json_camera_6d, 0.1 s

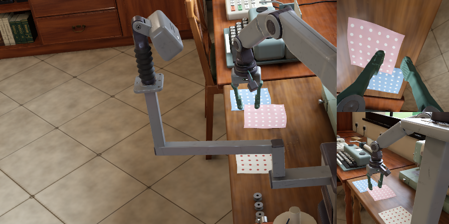R 250 -27 1751, 15 81 57, -98 5 19, 35. Camera 1035, -14 -83 -55
{"arm": {"position": [0.250, -0.027, 1.751], "rotation": [-0.129, 0.586, -0.800, -0.980, 0.046, 0.192], "gripper": 0.035}}

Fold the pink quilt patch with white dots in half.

{"arm": {"position": [0.249, -0.006, 1.781], "rotation": [-0.137, 0.594, -0.793, -0.979, 0.041, 0.200], "gripper": 0.035}}
